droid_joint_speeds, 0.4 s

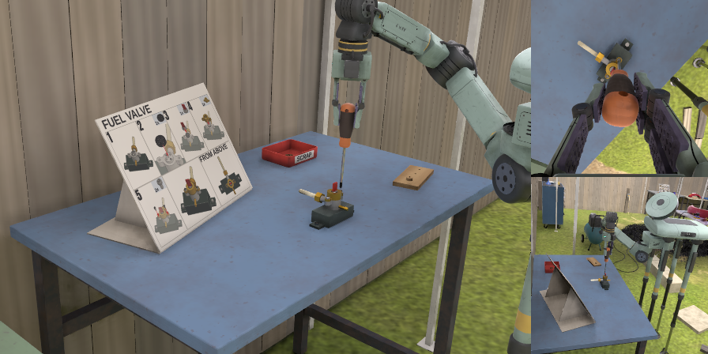R joints 25 118 -60 99 -55 112 135, 560 221 245, 0 0 -100, -74 -68 0, 32. Torso joints 586. Base. Camera -384 1311 631, 70 -63 -35, -66 -75 3

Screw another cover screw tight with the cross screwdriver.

[-0.10, -0.12, 0.10, -0.01, -0.10, 0.14, -1.87, 1.00, -0.003, 0.000, 0.000, 0.000]
